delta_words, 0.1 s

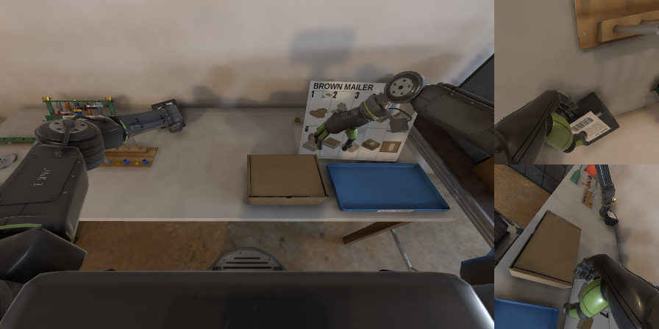R 285 424 369, 13 99 -4, -96 14 26, 60, tips 15 10 125, 22 84 125, 4 85 125, -13 84 121, -27 87 109. L -368 517 631, -47 13 88, -6 -99 11, 33, tips 15 -23 124, 21 -71 125, 4 -71 125, -12 -72 121, -27 -74 109. Base. Head 0 55. Camera 1298, 0 82 57, 100 0 0

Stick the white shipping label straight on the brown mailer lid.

R right 0 open 1t500500500i500500500m500500500r500500500 L right 0 tipaway 0 open 1t500500500i500500500m500500501r500500500l500500500 B500500500 E500500
